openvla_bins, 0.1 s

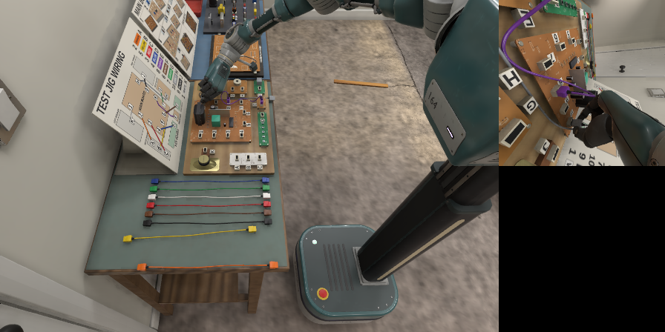R -161 -240 1039, -71 46 53, 5 79 -61, 3, tips 16 34 124, 16 58 125, 7 45 63, -10 42 56, -22 42 51. Base. Camera 1550, 1 -57 -82

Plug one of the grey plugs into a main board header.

128 129 128 128 128 128 1 128 128 128 128 128 128 128 128 128 128 128 128 128 128 128 128 128 128
